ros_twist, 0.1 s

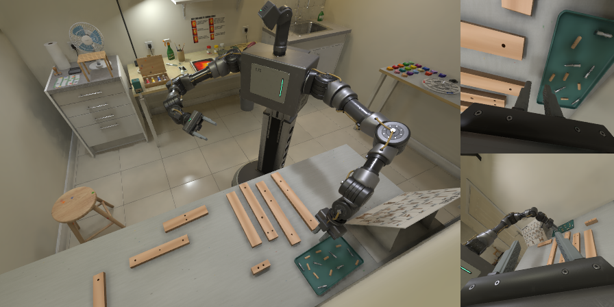R 536 -68 361, 0 100 0, 87 0 -49, 70. L 552 530 82, 21 -11 -97, 48 87 1, 25. Base. Camera 1057 451 975, -55 -42 -73, -59 80 -2

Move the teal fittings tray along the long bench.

right_twist: {linear: {x: 0.000, y: 0.000, z: 0.000}, angular: {x: 0.00, y: 0.00, z: 0.00}}
right_gripper: {position: 0.070}
left_twist: {linear: {x: 0.009, y: 0.031, z: -0.084}, angular: {x: -0.06, y: -0.01, z: 0.12}}
left_gripper: {position: 0.025}
cmd_vel: {linear: {x: 0.000, y: 0.000}, angular: {z: 0.00}}
